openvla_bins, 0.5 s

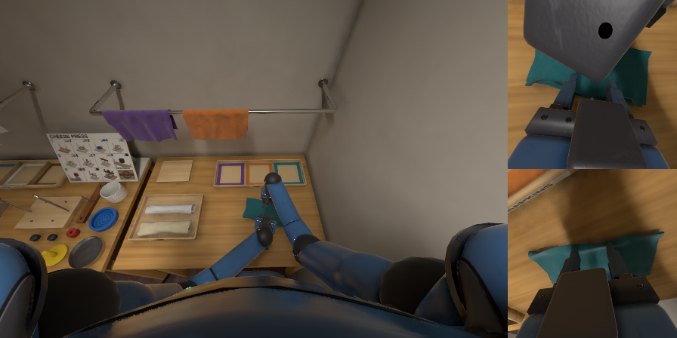R 87 185 947, 1 60 80, 98 16 -13, 50. L 67 254 886, 13 -5 99, 98 16 -12, 56. Base. Camera 903, 0 -59 -80

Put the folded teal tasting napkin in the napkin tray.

128 129 128 128 127 127 137 129 128 129 128 127 126 137 128 128 128
